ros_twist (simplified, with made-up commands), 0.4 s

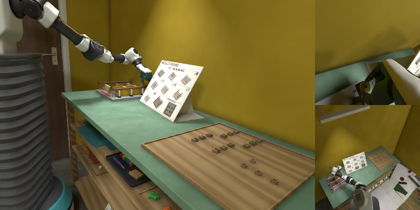R 390 -711 875, -1 0 -100, -35 -94 0, 12, tips 16 29 124, 15 66 126, 6 45 63, -10 42 56, -22 41 51. Base. Camera -1048 -721 1126, 96 -5 -27, -4 -100 5

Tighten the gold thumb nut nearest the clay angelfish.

twist: {linear: {x: -0.002, y: -0.001, z: 0.001}, angular: {x: 0.01, y: 0.00, z: 1.30}}
gripper: {position: 0.024}
thumb: {thumb_x: -0.002, thumb_y: -0.025, thumb_z: 0.002}
index: {index_x: -0.002, index_y: 0.027, index_z: 0.001}
middle: {middle_x: 0.000, middle_y: 0.001, middle_z: 0.013}
ring: {ring_x: 0.002, ring_y: -0.005, ring_z: 0.012}
little: {little_x: 0.000, little_y: -0.005, little_z: 0.009}
cmd_vel: {linear: {x: 0.000, y: 0.000}, angular: {z: 0.000}}
